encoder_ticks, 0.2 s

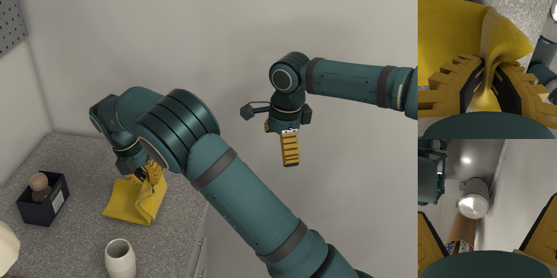R joints -43 66 18 55 -29 79 -51, 475 303 168, 0 0 -100, 92 40 1, 87. L joints 63 29 14 80 -5 69 -50, 395 602 89, 7 -32 -95, -1 -95 32, 7. Torso joints 116. Camera -295 315 782, 77 16 -62, 20 -98 0
1559,2798,2252,2675,1719,2943,1472,87,2760,2377,2207,2955,1992,2828,1485,7,116

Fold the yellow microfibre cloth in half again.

1559,2798,2252,2675,1719,2944,1472,87,2783,2488,2211,2772,2029,2985,1446,7,116
